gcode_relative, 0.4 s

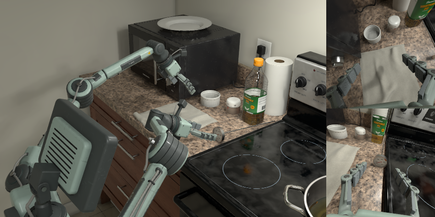R 722 192 57, 88 -2 -47, -2 -100 0, 82. L 801 433 126, 56 0 -83, 0 -100 0, 116. Camera -81 -768 804, 48 74 -46, 84 -55 -2

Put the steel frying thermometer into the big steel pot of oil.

T1 G91 G1 X43.6 Y-0.2 Z-22.2
T2 G91 G1 X0.0 Y0.0 Z-0.3
